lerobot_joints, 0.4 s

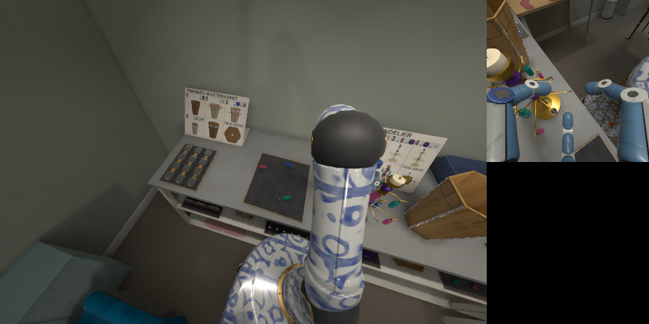R joints -35 29 -36 108 -28 77 -106, 397 -122 1091, -38 -69 -62, -57 70 -43, 58, tips 0 -36 138, 32 18 138, -32 19 138. Torso joints 590. Base. Head 20 52. Camera 11 177 1607, 58 21 -79, 34 -94 0
{"j1.pos": -35.4, "j2.pos": 29.3, "j3.pos": -36.2, "j4.pos": 108.1, "j5.pos": -28.3, "j6.pos": 77.4, "j7.pos": -105.6, "grip.pos": 41, "thumb_x.pos": 0.0, "thumb_y.pos": -36.2, "thumb_z.pos": 138.2, "index_x.pos": 32.1, "index_y.pos": 18.4, "index_z.pos": 138.4, "middle_x.pos": -32.1, "middle_y.pos": 18.6, "middle_z.pos": 138.4, "t1.pos": 589.8, "forward.pos": 0.0, "left.pos": 0.0, "turn_left.pos": 0.0, "pan.pos": 19.9, "tilt.pos": 52.0}

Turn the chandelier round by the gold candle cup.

{"j1.pos": -18.8, "j2.pos": 18.0, "j3.pos": -39.9, "j4.pos": 94.1, "j5.pos": -10.6, "j6.pos": 77.8, "j7.pos": -114.3, "grip.pos": 44, "thumb_x.pos": 0.0, "thumb_y.pos": -38.5, "thumb_z.pos": 141.7, "index_x.pos": 34.6, "index_y.pos": 19.7, "index_z.pos": 141.9, "middle_x.pos": -34.6, "middle_y.pos": 19.9, "middle_z.pos": 142.0, "t1.pos": 589.7, "forward.pos": 0.0, "left.pos": 0.1, "turn_left.pos": 0.0, "pan.pos": 19.9, "tilt.pos": 52.0}
